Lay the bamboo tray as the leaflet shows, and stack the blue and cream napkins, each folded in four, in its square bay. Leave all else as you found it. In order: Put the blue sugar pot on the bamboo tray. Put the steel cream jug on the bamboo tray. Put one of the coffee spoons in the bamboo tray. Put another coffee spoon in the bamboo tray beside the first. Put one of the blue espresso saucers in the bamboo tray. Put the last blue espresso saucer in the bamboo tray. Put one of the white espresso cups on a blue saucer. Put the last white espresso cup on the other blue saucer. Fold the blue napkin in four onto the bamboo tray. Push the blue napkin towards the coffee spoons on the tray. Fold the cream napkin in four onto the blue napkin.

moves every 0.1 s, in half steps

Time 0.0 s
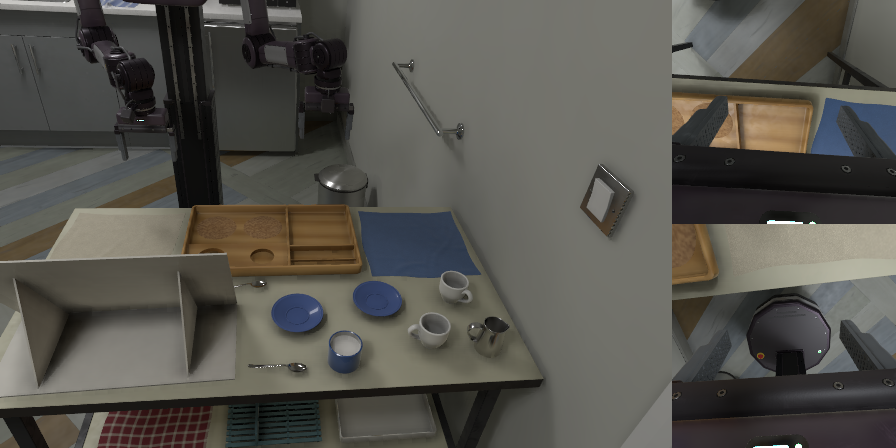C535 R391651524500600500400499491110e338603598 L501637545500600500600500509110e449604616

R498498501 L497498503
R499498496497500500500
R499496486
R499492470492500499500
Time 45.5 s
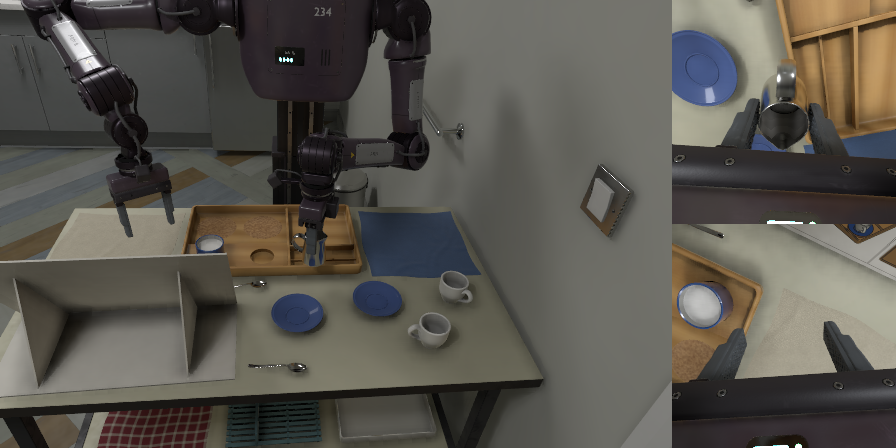C535 R412655456511598486419500441078e357563517 L497660458501600500520500598048e553631521

L431500535
L434500536
L438500535500502500500
L441500532
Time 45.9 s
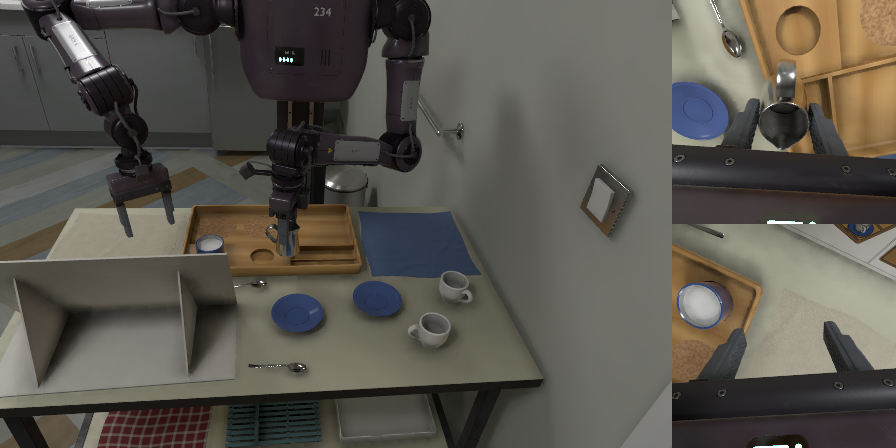C535 R412655456511598486419500441078e357564517 L482661466501600500522500598048e548631519

L446502526500502503500
L454508522
L461512521
L473514517
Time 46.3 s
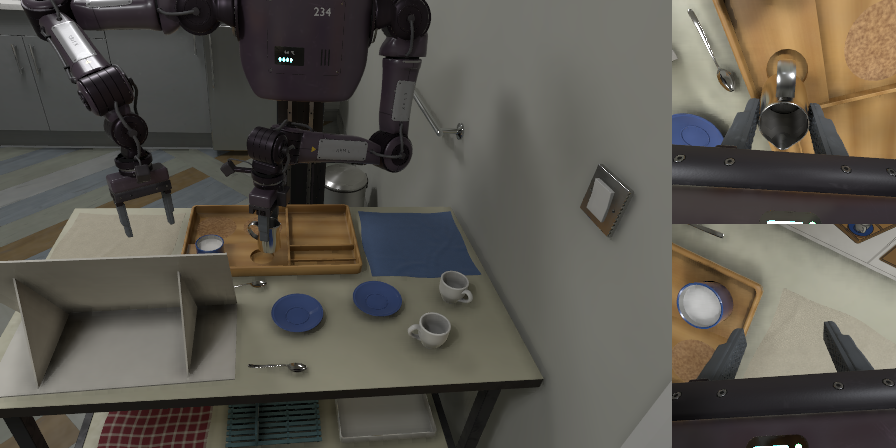C535 R412655456511598486419500441078e357564517 L472663470500600500523500597048e542631519

L480514514
L486512508
L492508506
hold
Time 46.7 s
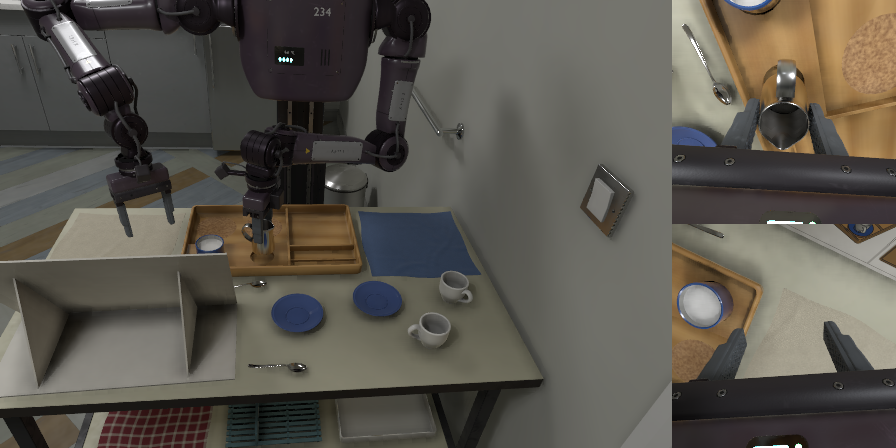C535 R412655456511598486419500441078e357564517 L469666471500600500523500597048e540631520

hold
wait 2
L501498502
L501502502
L503506503
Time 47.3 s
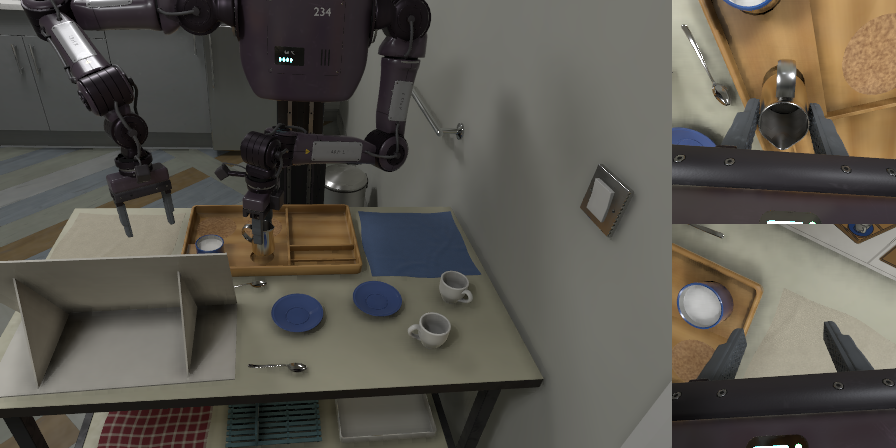C535 R412655456511598486419500441078e357564517 L469667471500600500523500597048e539631520

L503508503
L503508503
L501508502
L501508502
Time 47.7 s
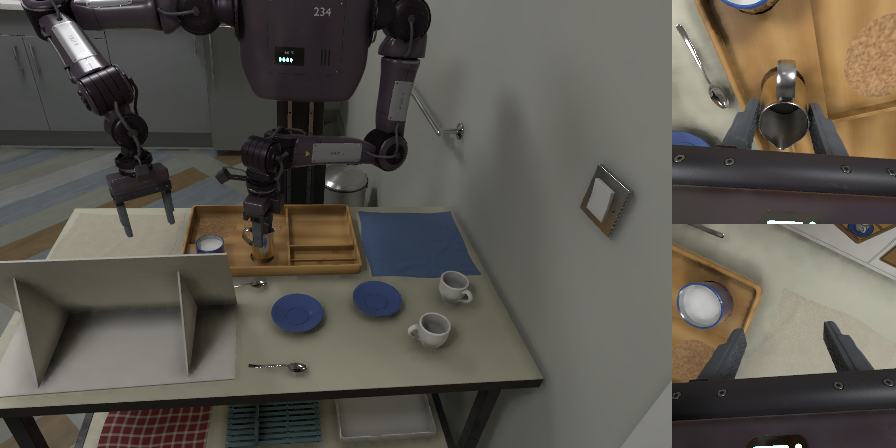C535 R412655456511598486419500441078e357564517 L469669472500600500523500597048e539631521

L500508503
L500508503
L501508502
L503506503
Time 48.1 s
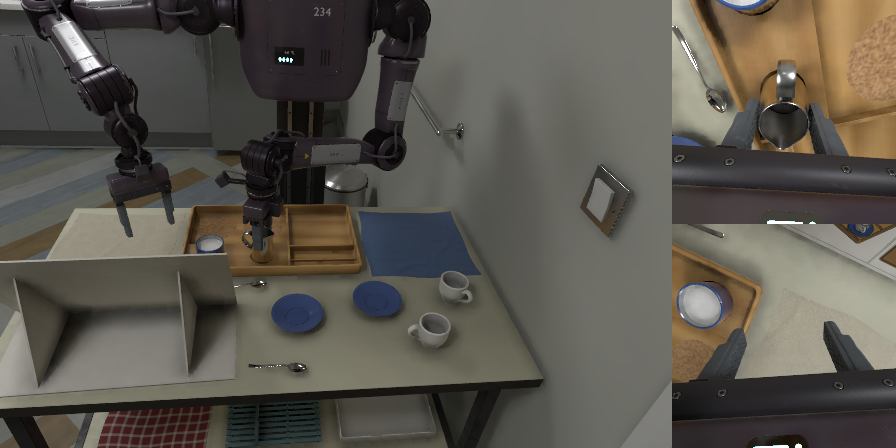C535 R412655456511598486419500441078e357564517 L469671472500600500523500597048e539632522

L503506503
L503506500
L503504500
L504504502
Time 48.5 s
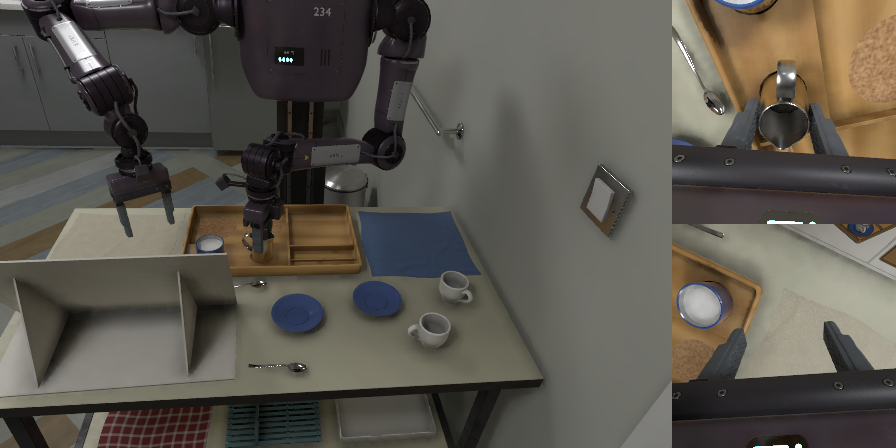C535 R412655456511598486419500441078e357564517 L469673472500600500523500597048e538632523

L503504503
L503502503
L503502503
L503502503
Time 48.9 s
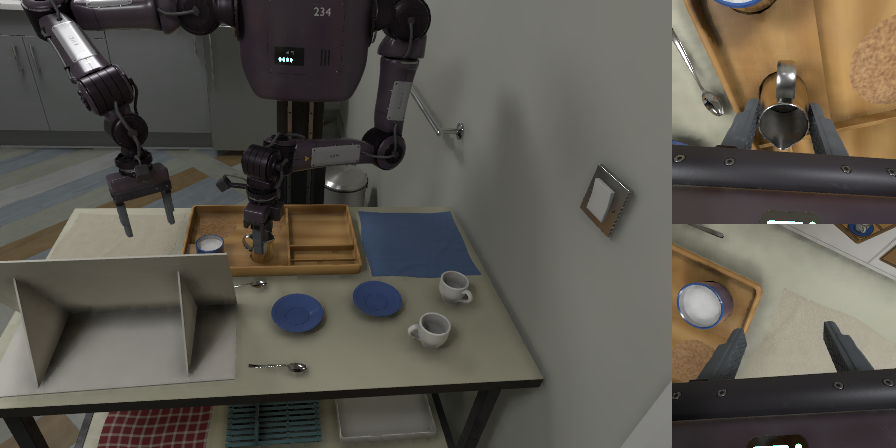C535 R412655456511598486419500441078e357564517 L469674472500600500523500597048e538632524

L503504503
L504498502
L504496502
hold
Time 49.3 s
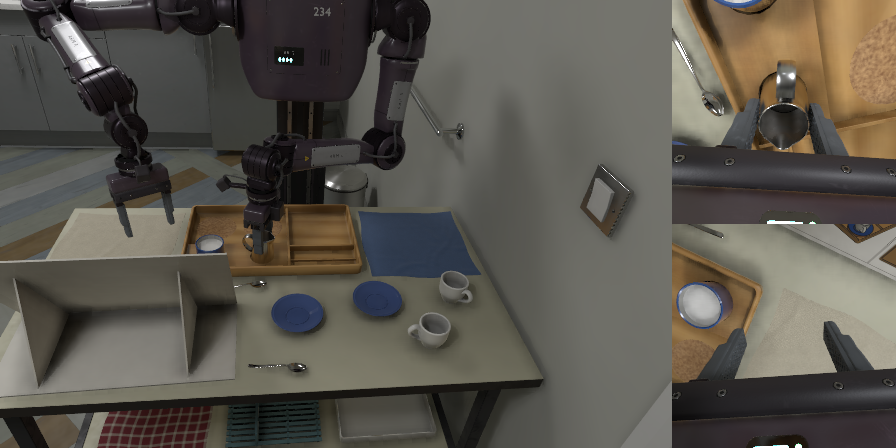C535 R412655456511598486419500441078e357564517 L469674472499600500523500597048e538632524

hold
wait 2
L503500500
L502504499499500498523
hold
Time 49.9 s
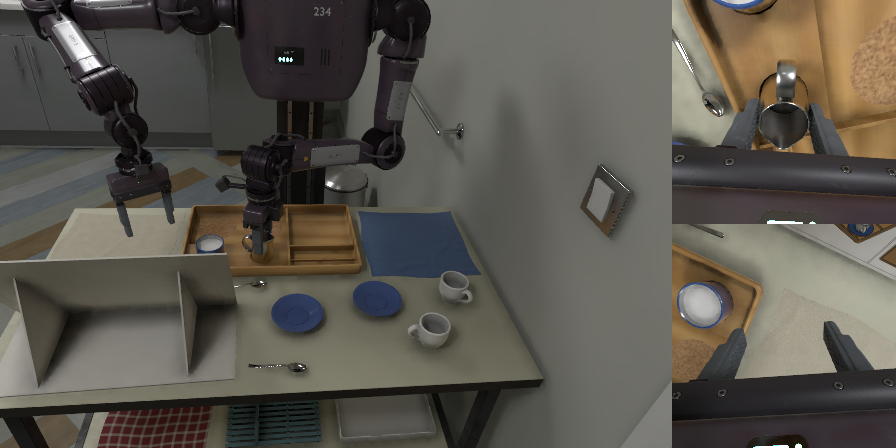C535 R412655456511598486419500441078e357564517 L469674472500600499523501597048e538632524

hold
hold
L503502500500500500500
hold
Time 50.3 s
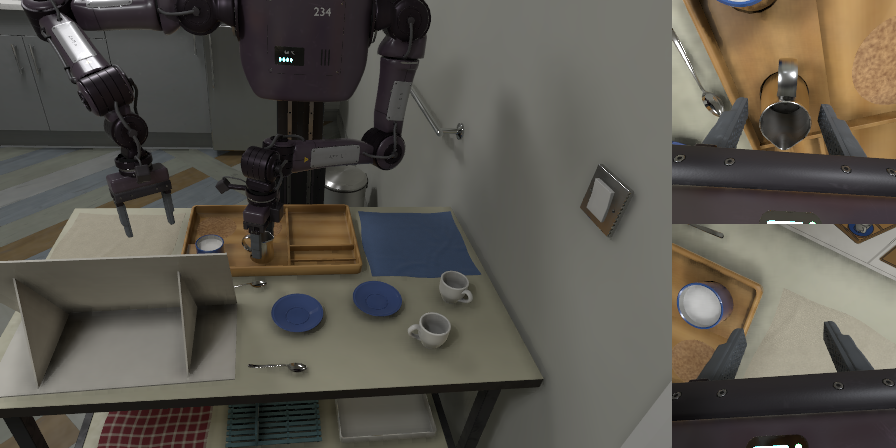C535 R412655456511598486419500441078e357564517 L469675471500600500523500597070e538632524

hold
hold
hold
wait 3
L503494503
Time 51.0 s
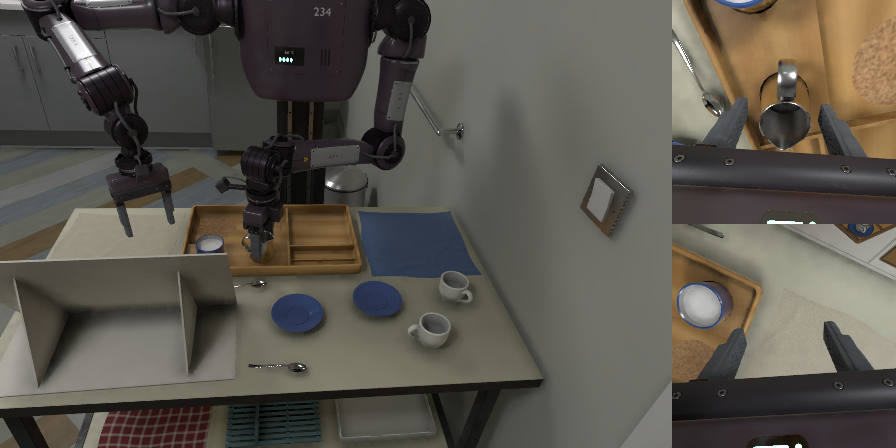C535 R412655456511598486419500441078e357564517 L469675471500600500523500597071e538632524

R501498502500498500500 L503490503
R504498502500496500500 L501480502
R506498501500496500494 L501472502
R504498502501494502500 L503464500500502500500
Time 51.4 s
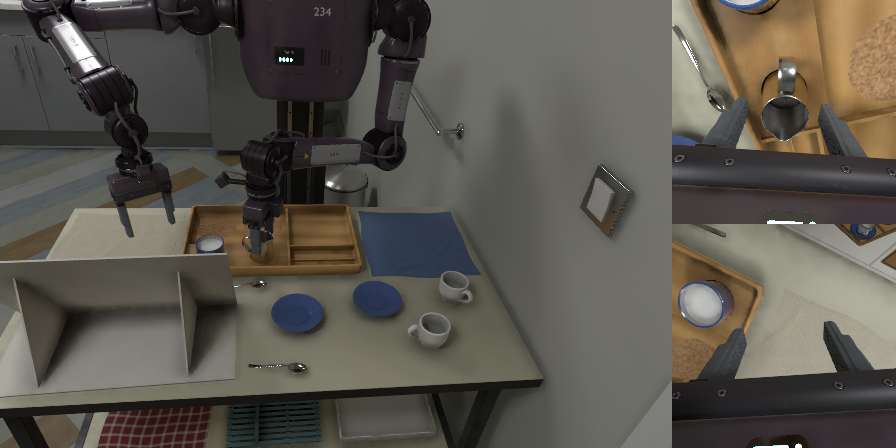C535 R412655456511598486421501439078e357565517 L469670471500600499523501597071e539632522

R504498502501494502500 L506460501
R506498501500492500494 L512464498499506498500
R506498501498490501500 L521472494496512495500
R508498501500490503494 L534482488495518494500
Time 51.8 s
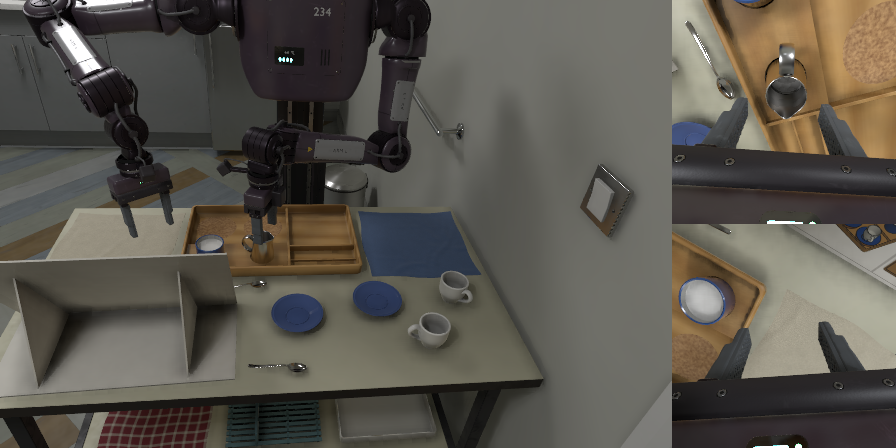C535 R413655456511599487425500434068e357567517 L471663470502600498528501596071e542631518

R510498502501488502500 L546492484495524494500
R508498501501488502494 L552496479494526492500
R510498500501488502500 L556498478492528491500
R510498500501486502494 L557498475490530490500
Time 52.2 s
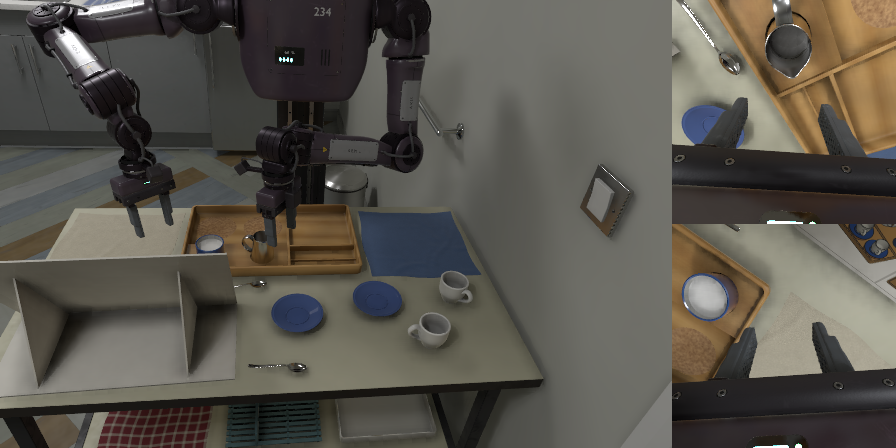C535 R415655456511599489431500427056e358572515 L482662465507599492547504588071e549630517

R511498501501486502500 L557500475490530490500
R514500501501486502494 L561500474492530491500
R516500500501486502500 L558498476492530491500
R512498498500492500494 L536498487495518494500e516502520
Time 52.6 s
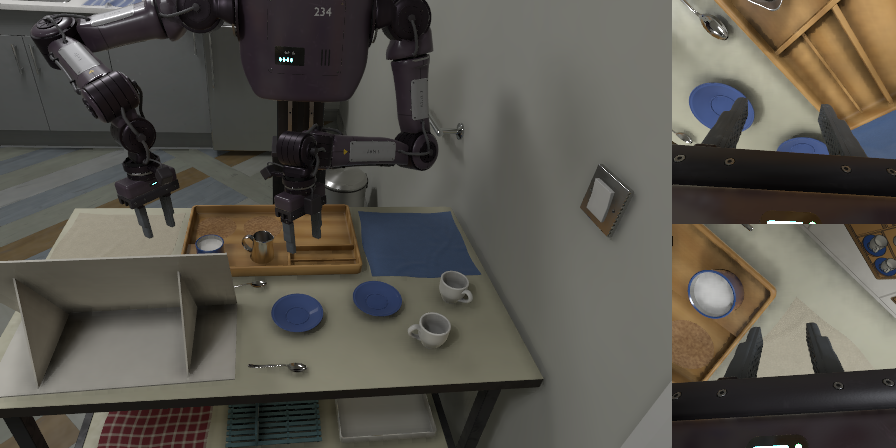C535 R417655455511599492440500420044e360578513 L495662459511598483567505574071e559629519

R506498501 Le491508528
R503498503500500500494 Le480512529
R500498503 Le477510529
L503500503e476510527
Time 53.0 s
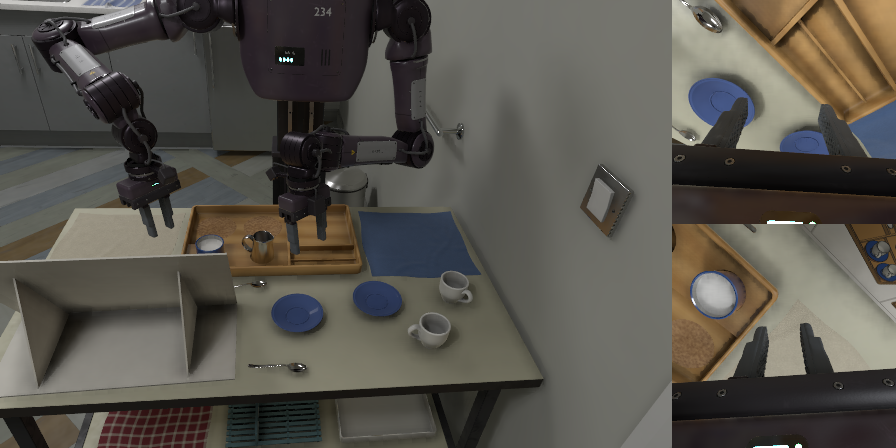C535 R418655455512599492441501420032e360578513 L496662459512598483568505573071e556631526

Le473508524
Le469508522
R503498503 L501498502e467506519
R503498503498500501503 Le465504518
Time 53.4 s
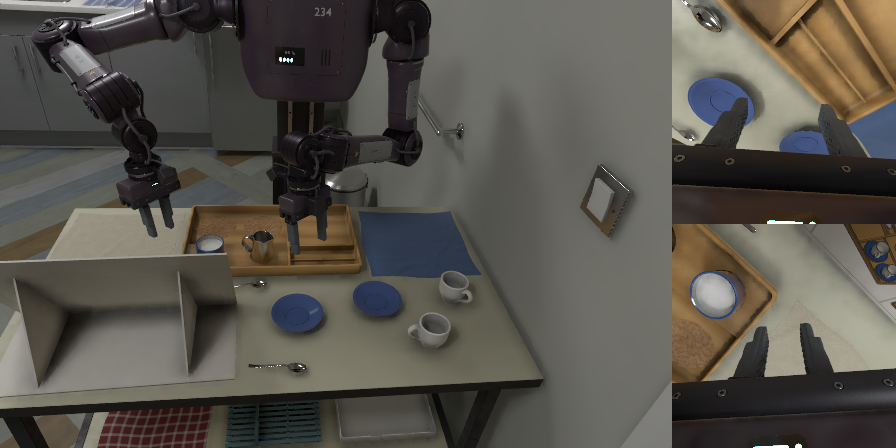C535 R418655455511599492440500420032e360578512 L496662459512598483568505573071e550633531

Le464502516
Le462502513
L504500502500502500495e462502510
R508500501500494500503e502504490 L523500494497512497500e485502507
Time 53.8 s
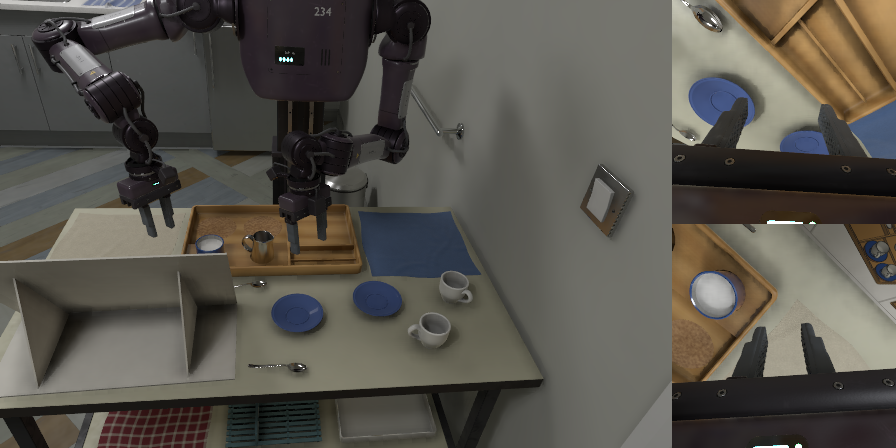C535 R418655455511599492440500420035e360578512 L496662459511598482568505573071e542634535

R518500501501488502495e509512482 L547500482494524492500e514500504
R524500498501486502500e512520477 L561498474491530489500e530498502
R526500497500486503500e512520477 L561498474490532490495
R524500498500486503505e513512474 L560500475491532489495
